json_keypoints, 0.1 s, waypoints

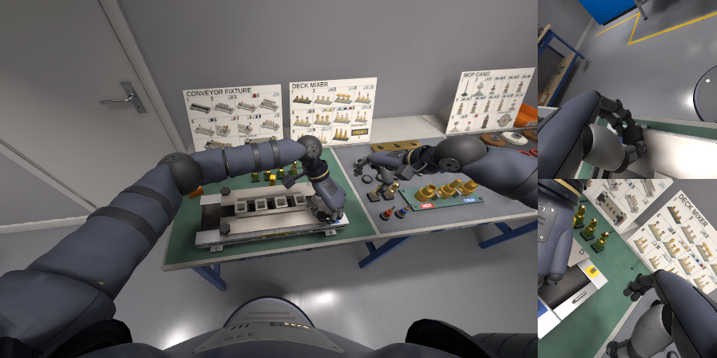R 478 -309 170, 0 0 -100, 91 42 0, 68, tips 15 5 124, 23 89 125, 7 88 126, -10 40 66, -21 39 60. L 403 -168 100, 0 0 -100, 69 73 0, 22, tips 26 -29 124, 24 -69 125, 4 -62 124, -10 -43 56, -22 -42 51. Base. Head 0 50. Camera 129 -1 602, 64 0 -77, 0 -100 0
{"right": {"points": [477.2, -309.5, 290.3, 437.4, -327.8, 170.2, 517.6, -290.6, 170.5], "thumb": [15.3, 5.1, 124.3], "index": [23.3, 88.6, 125.4], "middle": [6.5, 88.4, 125.5], "ring": [-9.7, 40.3, 65.8], "little": [-21.4, 38.8, 59.6]}, "left": {"points": [402.6, -167.6, 219.8, 417.2, -152.9, 99.8, 388.5, -183.3, 99.8], "thumb": [25.6, -28.6, 123.8], "index": [23.5, -69.0, 125.4], "middle": [3.5, -61.9, 124.3], "ring": [-10.1, -42.6, 55.9], "little": [-21.8, -41.7, 51.2]}, "base": [0.0, 0.0, 0.000], "head": [0.000, 0.874]}

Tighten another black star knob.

{"right": {"points": [475.7, -309.3, 290.8, 436.4, -328.0, 170.7, 515.8, -290.0, 171.0], "thumb": [15.4, 5.3, 124.3], "index": [23.3, 88.6, 125.5], "middle": [6.5, 89.0, 125.5], "ring": [-9.8, 40.3, 65.6], "little": [-20.9, 38.9, 58.7]}, "left": {"points": [398.7, -165.9, 220.6, 407.7, -160.6, 100.6, 390.4, -170.6, 100.5], "thumb": [10.5, -59.7, 109.8], "index": [21.8, -49.5, 119.3], "middle": [5.1, -49.8, 118.7], "ring": [-10.2, -42.8, 55.6], "little": [-21.3, -41.2, 52.0]}, "base": [0.1, 0.0, 0.000], "head": [-0.007, 0.872]}
